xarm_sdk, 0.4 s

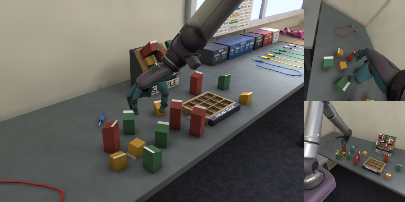R 564 198 148, 3 4 -100, 55 84 5, 59, tips 15 10 125, 24 83 125, 6 84 125, -10 40 66, -22 40 59. Base. Camera 96 614 502, 65 -60 -46, -67 -74 0
arm.set_servo_cartesian([563.8, 198.0, 147.8, 177.2, 0.0, 146.7])
arm.set_gripper_position(519)
arm.move_thumb(14.9, 10.0, 124.5)
arm.move_index(23.5, 83.4, 125.3)
arm.move_middle(5.9, 83.9, 125.0)
arm.move_ring(-10.3, 40.4, 66.3)
arm.move_little(-21.5, 39.5, 59.1)
base.move(0.0, 0.0, 0.0)

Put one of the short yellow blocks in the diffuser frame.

arm.set_servo_cartesian([567.7, 300.1, 114.7, 179.7, -0.1, 163.8])
arm.set_gripper_position(521)
arm.move_thumb(14.9, 9.9, 124.5)
arm.move_index(23.5, 83.6, 125.3)
arm.move_middle(5.9, 84.0, 124.9)
arm.move_ring(-10.4, 40.5, 66.0)
arm.move_little(-21.3, 39.5, 59.1)
